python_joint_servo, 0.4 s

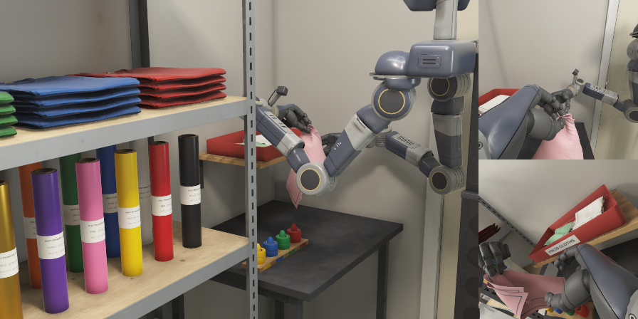R joints 12 0 6 106 76 -74 14, 447 -86 1075, 0 99 -17, 100 0 -1, 52, tips 15 13 124, 23 80 125, 6 80 125, -10 41 66, -21 40 59. L joints 17 45 -15 80 93 -109 -19, 431 58 1161, -52 -51 -69, -34 86 -38, 0, tips 15 -42 123, 23 -55 124, 5 -53 124, -10 -43 56, -22 -41 51. Torso joints 675. Base. Camera -527 1656 1490, 59 -77 -22, -79 -61 -2
right.servo_j([0.210, 0.007, 0.106, 1.843, 1.335, -1.295, 0.236])
right.gripper.move(0.052)
right.move_thumb(0.015, 0.013, 0.124)
right.move_index(0.023, 0.080, 0.125)
right.move_middle(0.006, 0.080, 0.125)
right.move_ring(-0.010, 0.041, 0.066)
right.move_little(-0.021, 0.040, 0.059)
left.servo_j([0.291, 0.785, -0.266, 1.403, 1.617, -1.906, -0.333])
left.gripper.move(0.000)
left.move_thumb(0.015, -0.042, 0.123)
left.move_index(0.023, -0.055, 0.124)
left.move_middle(0.005, -0.053, 0.124)
left.move_ring(-0.010, -0.043, 0.056)
left.move_little(-0.022, -0.041, 0.051)
torso.move(0.675)
base.move(0.000, 0.000, 0.000)

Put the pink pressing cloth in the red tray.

right.servo_j([0.206, 0.054, 0.101, 1.803, 1.350, -1.363, 0.272])
right.gripper.move(0.041)
right.move_thumb(0.015, 0.019, 0.124)
right.move_index(0.023, 0.075, 0.125)
right.move_middle(0.006, 0.075, 0.125)
right.move_little(-0.021, 0.040, 0.060)
left.servo_j([0.291, 0.786, -0.266, 1.402, 1.617, -1.906, -0.334])
left.move_thumb(0.018, -0.059, 0.115)
left.move_index(0.021, -0.046, 0.121)
left.move_middle(0.005, -0.045, 0.120)
